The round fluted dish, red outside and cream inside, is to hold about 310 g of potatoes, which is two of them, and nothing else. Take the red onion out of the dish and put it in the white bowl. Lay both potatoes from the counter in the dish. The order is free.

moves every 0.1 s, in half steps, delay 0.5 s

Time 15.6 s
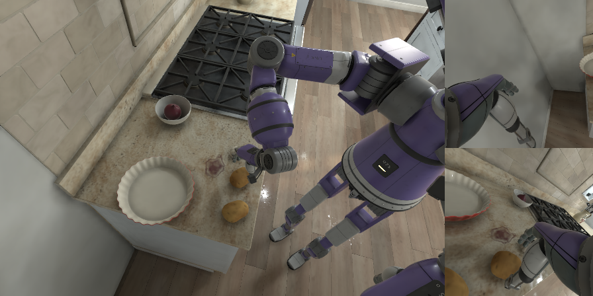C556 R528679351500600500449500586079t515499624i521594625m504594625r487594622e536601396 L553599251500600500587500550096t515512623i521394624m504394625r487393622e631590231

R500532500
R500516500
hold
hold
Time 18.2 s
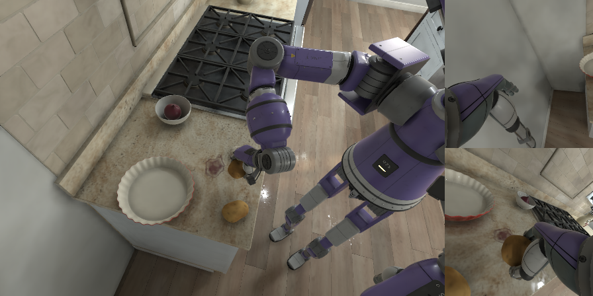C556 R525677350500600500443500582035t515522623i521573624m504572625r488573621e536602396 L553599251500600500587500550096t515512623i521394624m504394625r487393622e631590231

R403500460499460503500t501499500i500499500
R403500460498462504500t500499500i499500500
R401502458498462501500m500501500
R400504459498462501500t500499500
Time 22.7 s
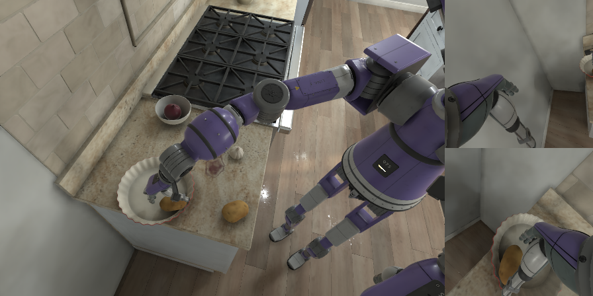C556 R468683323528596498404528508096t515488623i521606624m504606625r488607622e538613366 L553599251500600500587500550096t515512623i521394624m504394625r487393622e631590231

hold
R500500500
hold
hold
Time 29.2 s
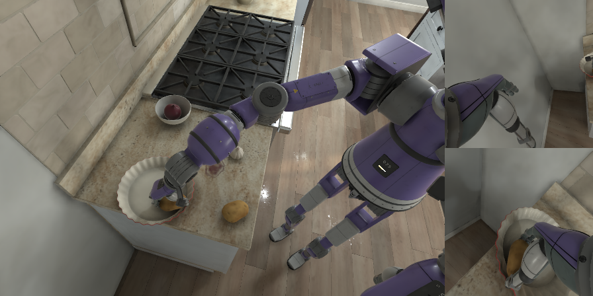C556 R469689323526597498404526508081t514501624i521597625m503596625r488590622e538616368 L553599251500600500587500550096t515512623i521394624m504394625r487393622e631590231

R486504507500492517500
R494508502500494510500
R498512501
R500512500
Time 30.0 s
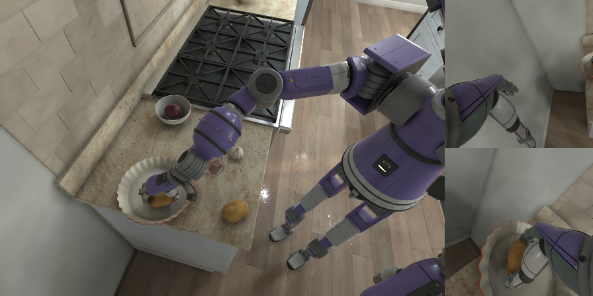C556 R460689326497600500400497493081t515501624i522597625m504596625r488591622e536613378 L553599251500600500587500550096t515512623i521394624m504394625r487393622e631590231

Rt501511501i499492501m500497500
R500502500t499500500i500501500m500500501
R500494500t500499500m500501500r500501500
R501484502t500499500i500501500m500502500r500502500
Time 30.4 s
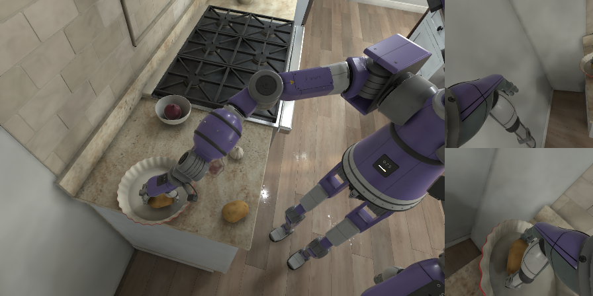C556 R460691326496600499400496493081t515501624i522597625m504596625r488591622e536614378 L553599251500600500587500550096t515512623i521394624m504394625r487393622e631589231

R500466500t500498500i500502500m500502500r500503500
R500450500500502500500t500497500i500503500m500503500r500504500
R504438499500508500500t500491500i500506500m500508500r500511500
R511434498500514500500t500491499i499505500m500508500r500512500
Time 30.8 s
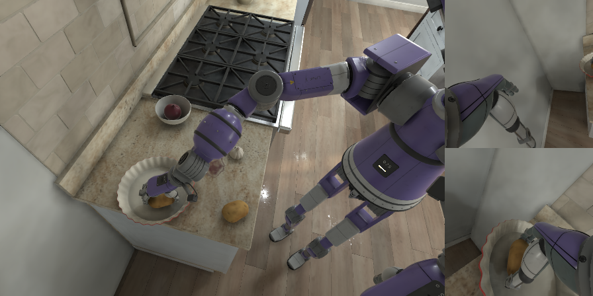C556 R460691326496600499400496493082t515500624i522598625m504596625r488591622e536614378 L553600251500600500587500550096t515512623i521394624m504394625r487393622e631590231

R527438496500526500500m500505500
R545452496501532497500r500504500
R560470493501536497500
R569486492501538497500e500474490
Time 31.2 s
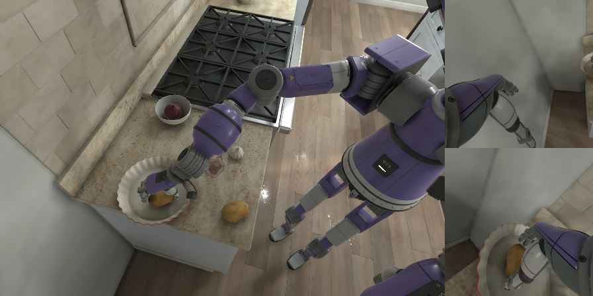C556 R460684326496600499400496493087t515497624i522601625m504599626r488594622e535611380 L553599251500600500587500550096t515512623i521394624m504394625r487393622e631589231

R574498491502538499500
R574500491502538499500
R575502490501538497500
R575502490501536497500
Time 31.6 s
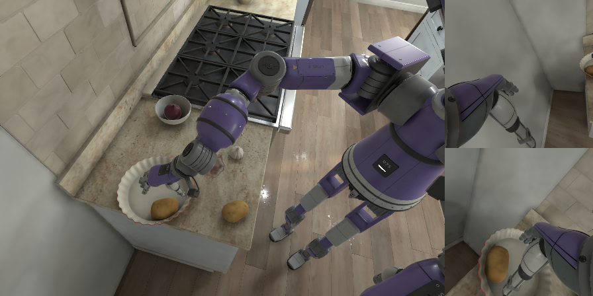C556 R466672325496600500401496510096t515489623i521606624m504606626r488606622e535602382 L553599251500600500587500550096t515512623i521394624m504394625r487393622e631590231

R576502492501536497500
R574502491501538497500
R575504490501538497500
R575508490499538498500
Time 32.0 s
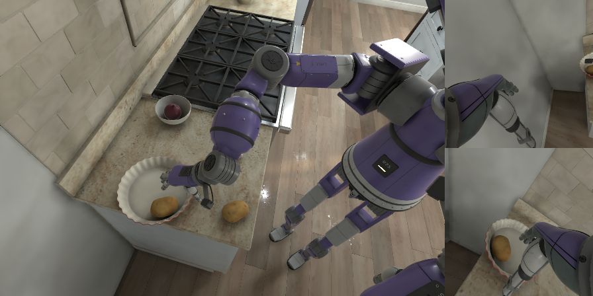C556 R481670323497600501407497537096t515488623i521606624m504606626r488606622e535598380 L553599251500600500587500550096t515512623i521394624m504394625r487393622e630590231

R574514491501538497500
R572520492501538497500
R565528492501536497500e509506463
R554534495501536497500e509506463
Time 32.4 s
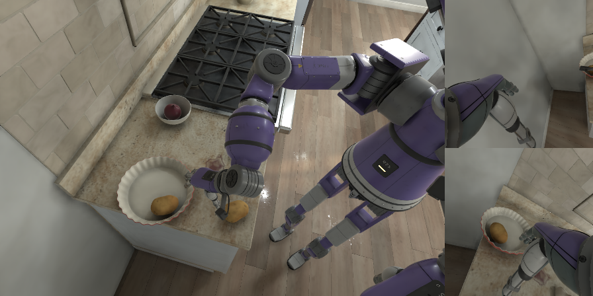C556 R496670322498600501420498560096t515488623i521606624m504606626r488606622e536598375 L553599251500600500587500550096t515512623i521394624m504394625r487393622e631590231

R537532494499532498500e509512470
R525530498501524497500
R512516499499514498500
hold
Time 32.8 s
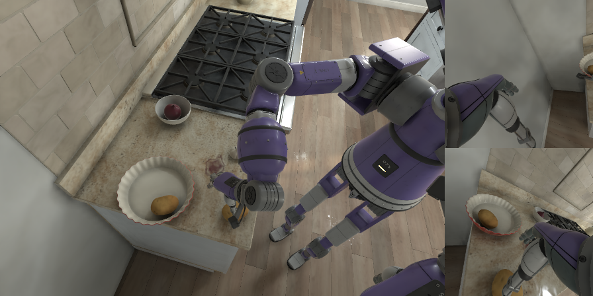C556 R512672320499600501440499580096t515488623i521606624m504606626r488606622e536601369 L553599251500600500587500550096t515512623i521394624m504394625r487393622e630590231

R500500500500500500500
hold
R500504500t500502501i500493502m500498500r500498500
R500520500t500504501i500491501m500495500r500495500
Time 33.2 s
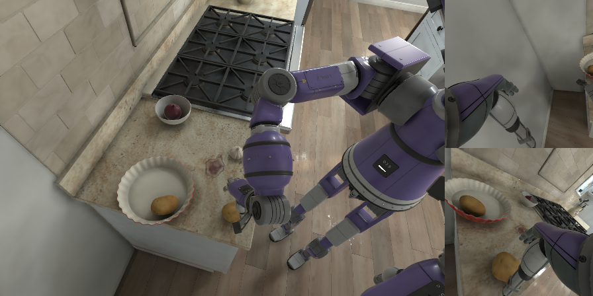C556 R520678319500600500459499591096t515488623i521606624m504606626r488606622e538603363 L553599251500600500587500550096t515512623i521394624m504394625r487393622e631589231

R501540502t500505501
R501554502t500506501m500496500r500496499
R500558500m500496500r500496500
R500546500m500496500r500497500
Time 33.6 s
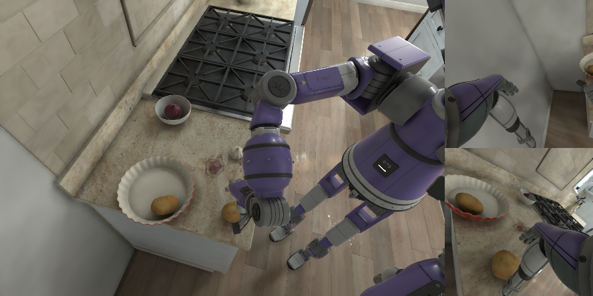C556 R521679319500600500461500592096t515488623i521606624m504606626r488606622e538604363 L553599251500600500587500550096t515512623i521394624m504394625r487393622e631589231

R500532500
R500514500
Rt500497499
R500500500t500504501i500497501m500498500
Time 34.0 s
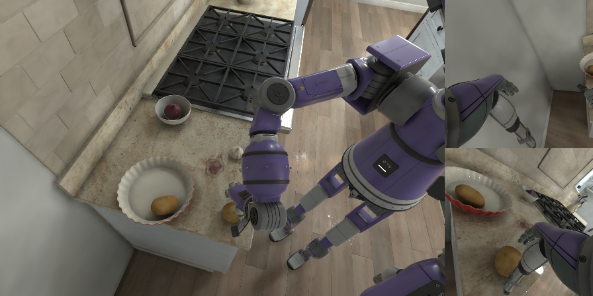C556 R521688319500600501461499592089t515494624i521597625m504600626r488600622e538608362 L553599251500600500587500550096t515512623i521394624m504394625r487393622e631590231

Rt500501500i500501500m500500499
Ri500497500m500498500r500498500
R500502500t500505499i500492500m500493500r500492500
R500504500t500509499i500488500m500488500r500489500
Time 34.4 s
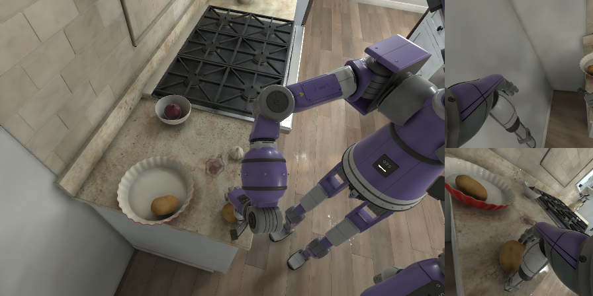C556 R521694319500600501461499592086t515496625i521597625m504597626r488598622e539612360 L553599251500600500587500550096t515512623i521394624m504394625r487393622e631589231

R500504500t500510500i500489500m500488500r500489500
Rt500511500i500489500m500488500r500489500
Rt500511500i500501500m500495500r500489500
Rt500504500i500499500m500500499r500495500
Rt501513499i500493499m500498499
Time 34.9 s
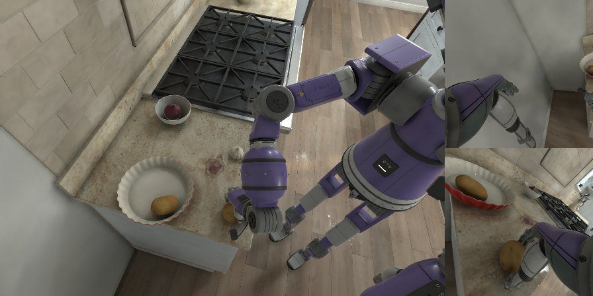C556 R521694319500600500461500592075t515500625i521590626m504592625r488593622e539612360 L553599251500600500587500550096t515512623i521394624m504394625r487393622e631589231

Rt501521498i500486499m500494499r500497499
Rt500524497i499486498m500493499
R500496500t500525497i499483498m501490499
R500482500
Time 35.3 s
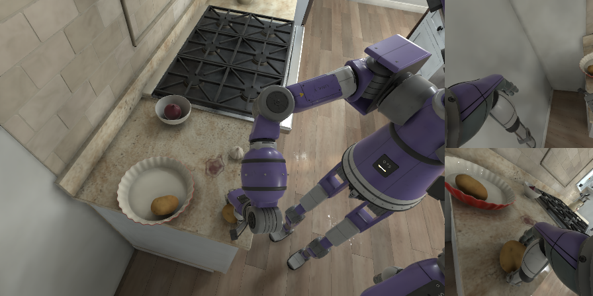C556 R521694319500600500461500592060t515508625i521584626m504583626r488580622e539612360 L553599251500600500587500550096t515512623i521394624m504394625r487393622e631589231

R500464500t500525496m501490498r500496500
R500446500m500490498
R500436500
R500456500
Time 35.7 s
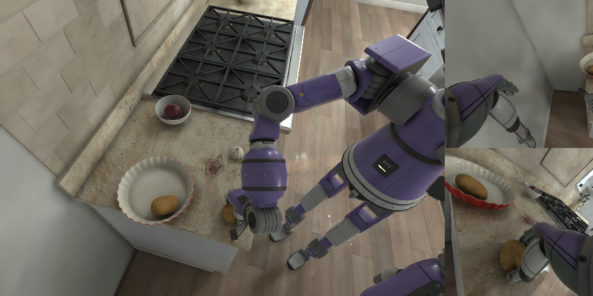C556 R521694319500600500461500592057t516510624i521582625m504583625r487580621e539613360 L553599251500600500587500550096t515512623i521394624m504394625r487393622e631589231

R500482500
hold
hold
R489476505500492500500
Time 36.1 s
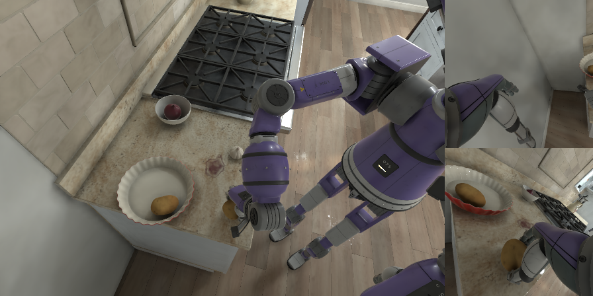C556 R521686319500600500461500592055t516511624i521580625m504582625r487579622e539609362 L553599251500600500587500550096t515512623i521394624m504394625r487393622e631589231

R473454511500486500500
R450448522500480500500
R429458531500474500500t499525496m501491499r501496499
R409472540500472500500
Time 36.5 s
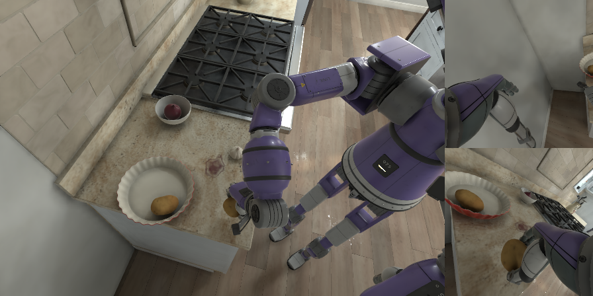C556 R521682319500600500461500592055t516510624i521580625m503581625r487579622e538605363 L553599251500600500587500550096t515512623i521394624m504394625r487393622e631590231

R401488543500472500500
R396496546500472500500
R392498547500472500500
R395500545498474501500
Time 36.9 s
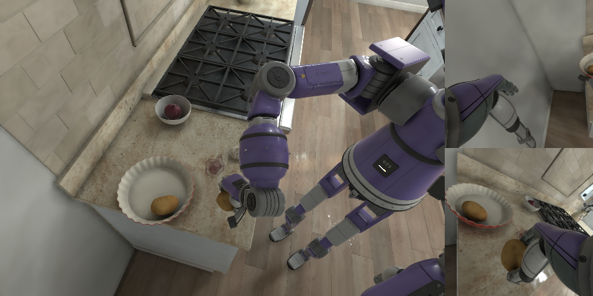C556 R514674322500600501451500587055t516510624i521580625m503581625r487579622e537600367 L553599251500600500587500550096t515512623i521394624m504394625r487393622e631589231

R393504546498472501500
R401512543499472503500
R415518538499474503500
R431520530499476503500
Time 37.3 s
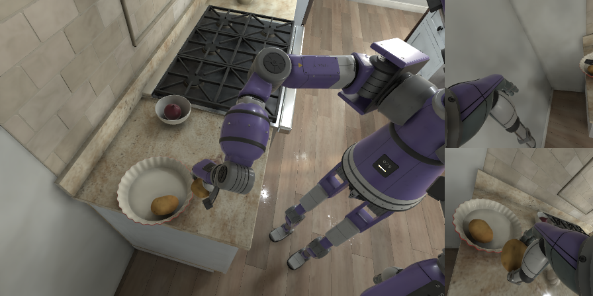C556 R493671332501600501434500575055t515510624i521580625m504581625r487579621e535598377 L553599251500600500587500550096t515512623i521394624m504394625r487393622e631590231

R451518521498482501500
R475512510498490501500
hold
hold
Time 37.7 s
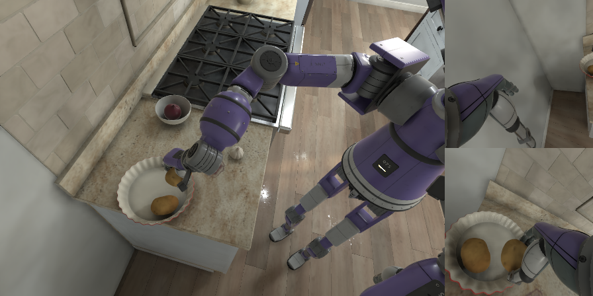C556 R471673341501600500420500560055t515510624i521580625m504581625r487579621e535600382 L553599251500600500587500550096t515512623i521394624m504394625r487393622e631589231

hold
R500500500
R500504500
R502516499
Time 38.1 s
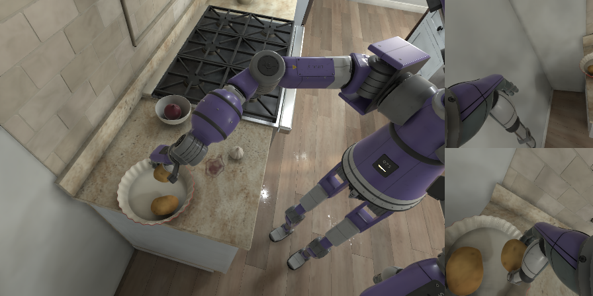C556 R463676345501600500414500551055t515510624i521580625m504581625r487579621e535604383 L553599251500600500587500550096t515512623i521394624m504394625r487393622e631589231

R502532499
R500550500
R500560500
R500554500
R502540499
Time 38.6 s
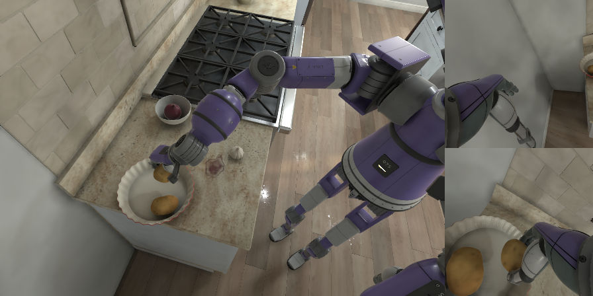C556 R463677345500600500414500551055t515510624i521580625m504581625r487579621e535604384 L553599251500600500587500550096t515512623i521394624m504394625r487393622e631589231

R500526500501502502500
R500514500
R500506500
hold
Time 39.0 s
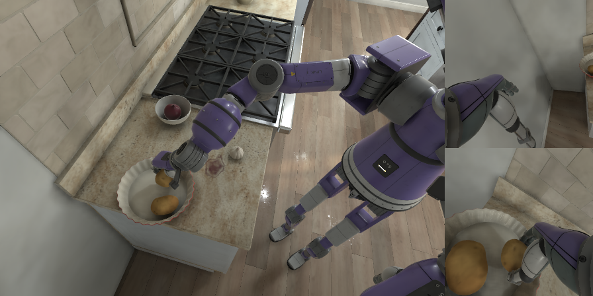C556 R463686345500600500414500551055t515510624i521580625m504581625r487579621e535610381 L553599251500600500587500550096t515512623i521394624m504394625r487393622e631590231

hold
Rt499519498i500490499m500493499r501498500
R500498500t500506500i500496500m500498500r500499500
R500486500t500499500i500501500m500501500r500501500
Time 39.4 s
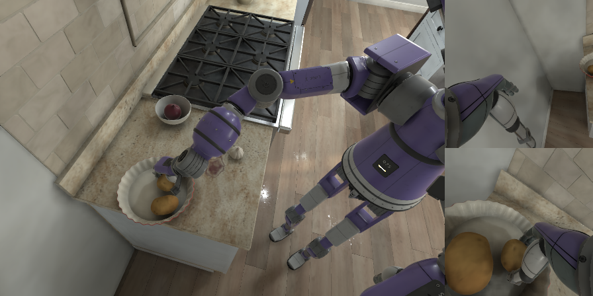C556 R463692345500600500414500552055t515510624i521580625m504581625r488579621e536614378 L553599251500600500587500550096t515512623i521394624m504394625r487393622e631589231

R500470500t500499500m500501500r500501500
R500448500t500499500i500502500m500502500r500502500
R502432499t500499500i500502500m500503500r500503500
R502416499t500496500i500506500m500506500r500508500
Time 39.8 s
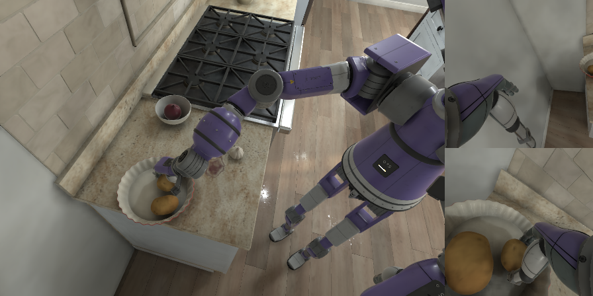C556 R463693345500600501414499552055t515510624i521580625m504581625r488579621e536614378 L553599251500600500587500550096t515512623i521394624m504394625r487393622e631590231

R508408494t500490500i500511500m500511500r500513500e499442520
R523410487t500486500i500515500m500514500r500515500e501440519
R536420478t500486499i500515499m500515500r500514500
R547434473r500509500
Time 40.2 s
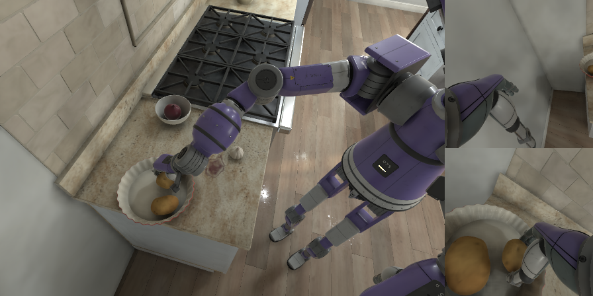C556 R463687345499600500414499552060t515507624i521582626m504583625r488580621e535610380 L553599251500600500587500550096t515512623i521394624m504394625r487393622e631589231

R552448470r500507500
R549464472
R536476478
R520488487
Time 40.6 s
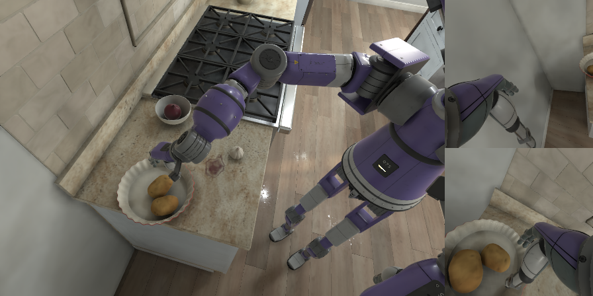C556 R465668343499600500414499552082t515498624i521594626m504595626r488594622e535598385 L553599251500600500587500550096t515512623i521394624m504394625r487393622e631590231

hold
hold
R500500500
hold
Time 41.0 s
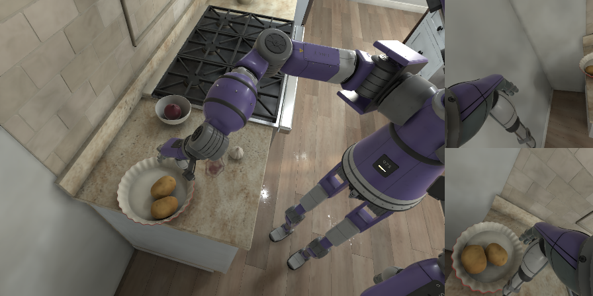C556 R475657338499600500414499552096t515489623i521604625m504604626r487604622e536591387 L553599251500600500587500550096t515512623i521394624m504394625r487393622e631590231

hold
hold
hold
hold
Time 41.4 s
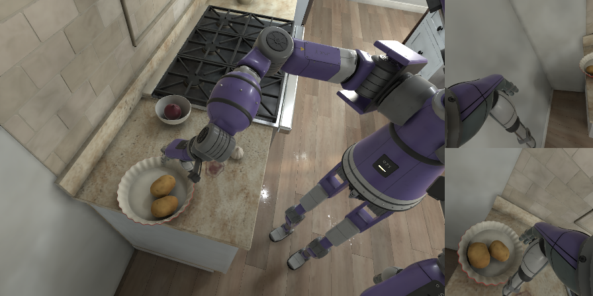C556 R478655336500600500415499552096t515489623i521604625m504604626r487605622e536590387 L553599251500600500587500550096t515512623i521394624m504394625r487393622e631590231

hold
hold
hold
hold
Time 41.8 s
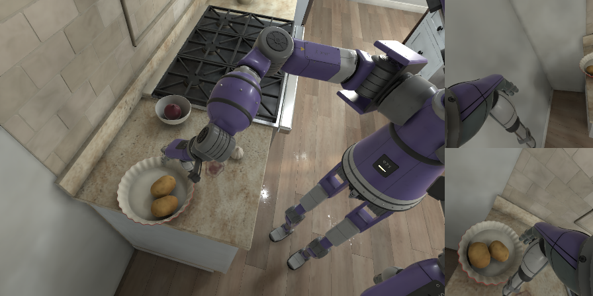C556 R478655336500600500414499552096t515489623i521604625m504604626r487605622e536590387 L553599251500600500587500550096t515512623i521394624m504394625r487393622e631590231

hold
hold
hold
hold
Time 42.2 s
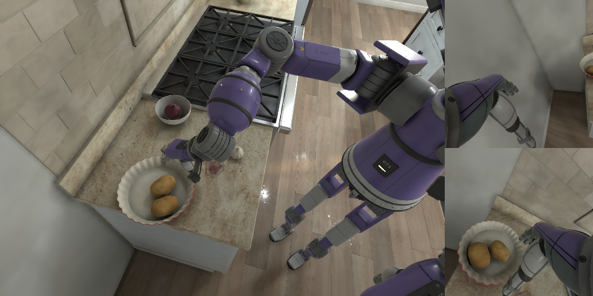C556 R478655336500600500414499552096t515489623i521604625m504604626r487605622e536590387 L553599251500600500587500550096t515512623i521394624m504394625r487393622e631590231

hold
hold
hold
hold
